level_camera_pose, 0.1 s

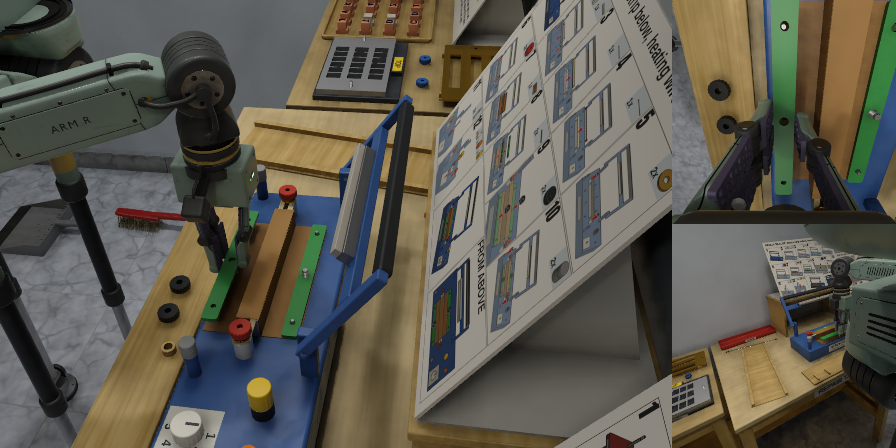R -152 562 623, 0 100 0, 99 0 -16, 19. Base. Camera 660, -2 64 77, 100 4 0
R462641406500600500599500484019 B500500500

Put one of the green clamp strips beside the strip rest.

R462636406500600500599500484013
